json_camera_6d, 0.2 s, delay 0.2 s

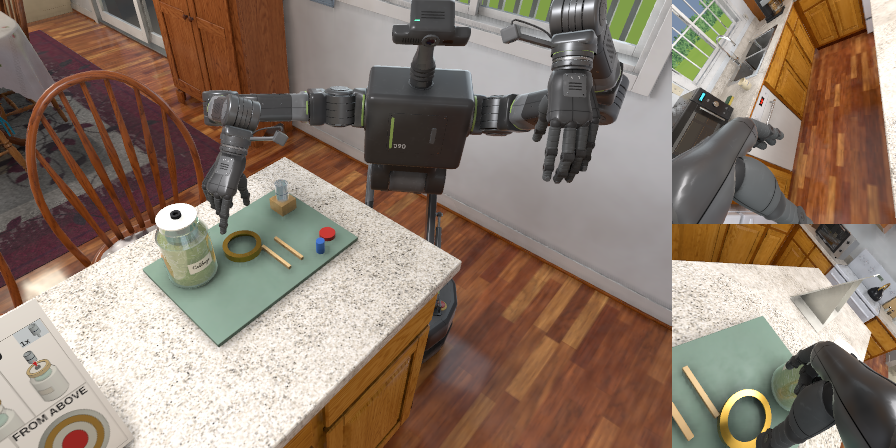R -227 -22 1043, -1 74 68, -35 63 -69, 60, tips 16 -4 125, 15 99 126, 7 43 74, -10 41 63, -22 40 58. L 358 -120 796, 0 73 68, 12 -68 72, 96, tips 15 12 123, 21 -106 124, 4 -106 125, -13 -107 122, -28 -104 102. Base. Camera 832, 0 -73 -68
{"right": {"position": [-0.227, -0.022, 1.043], "rotation": [0.935, 0.246, -0.255, -0.354, 0.631, -0.690], "gripper": 0.060, "thumb": [0.016, -0.004, 0.125], "index": [0.015, 0.099, 0.126], "middle": [0.007, 0.043, 0.074], "ring": [-0.010, 0.041, 0.063], "little": [-0.022, 0.040, 0.058]}, "left": {"position": [0.358, -0.120, 0.796], "rotation": [-0.993, -0.081, 0.090, 0.121, -0.678, 0.725], "gripper": 0.096, "thumb": [0.015, 0.012, 0.123], "index": [0.021, -0.106, 0.124], "middle": [0.004, -0.106, 0.125], "ring": [-0.013, -0.107, 0.122], "little": [-0.028, -0.104, 0.102]}, "base": [0.000, 0.000, 0.000]}

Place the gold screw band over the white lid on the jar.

{"right": {"position": [-0.230, 0.014, 1.097], "rotation": [0.955, 0.203, -0.215, -0.295, 0.647, -0.703], "gripper": 0.071, "thumb": [0.015, -0.012, 0.123], "index": [0.016, 0.105, 0.124], "middle": [0.007, 0.044, 0.074], "ring": [-0.010, 0.041, 0.065], "little": [-0.021, 0.039, 0.060]}, "left": {"position": [0.358, -0.120, 0.796], "rotation": [-0.993, -0.080, 0.090, 0.121, -0.677, 0.726], "gripper": 0.096, "thumb": [0.015, 0.012, 0.123], "index": [0.021, -0.106, 0.124], "middle": [0.004, -0.106, 0.125], "ring": [-0.013, -0.107, 0.122], "little": [-0.028, -0.104, 0.102]}, "base": [0.000, 0.000, 0.000]}
